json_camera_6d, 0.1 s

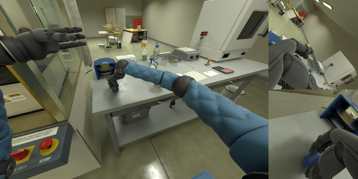R -137 -6 649, 0 79 61, -64 -46 61, 36, tips 16 24 123, 26 74 124, 6 79 125, -15 73 121. L -187 -174 298, 97 -19 18, 25 57 -78, 96, tips 17 13 122, 29 -106 124, 6 -107 125, -18 -107 121. Camera 417, 0 -79 -61
{"right": {"position": [-0.137, -0.006, 0.649], "rotation": [-0.765, 0.393, -0.510, -0.644, -0.465, 0.608], "gripper": 0.036, "thumb": [0.016, 0.024, 0.123], "index": [0.026, 0.074, 0.124], "middle": [0.006, 0.079, 0.125], "ring": [-0.015, 0.073, 0.121]}, "left": {"position": [-0.187, -0.174, 0.298], "rotation": [-0.049, -0.798, -0.601, 0.255, 0.571, -0.780], "gripper": 0.096, "thumb": [0.017, 0.013, 0.122], "index": [0.029, -0.106, 0.124], "middle": [0.006, -0.107, 0.125], "ring": [-0.018, -0.107, 0.121]}}

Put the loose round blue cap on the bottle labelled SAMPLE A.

{"right": {"position": [-0.128, -0.037, 0.625], "rotation": [-0.726, 0.436, -0.531, -0.688, -0.455, 0.566], "gripper": 0.021, "thumb": [0.020, 0.048, 0.115], "index": [0.025, 0.057, 0.120], "middle": [0.006, 0.067, 0.122], "ring": [-0.015, 0.071, 0.121]}, "left": {"position": [-0.187, -0.174, 0.298], "rotation": [-0.048, -0.798, -0.601, 0.255, 0.572, -0.779], "gripper": 0.096, "thumb": [0.017, 0.013, 0.122], "index": [0.029, -0.106, 0.124], "middle": [0.006, -0.107, 0.125], "ring": [-0.018, -0.107, 0.121]}}
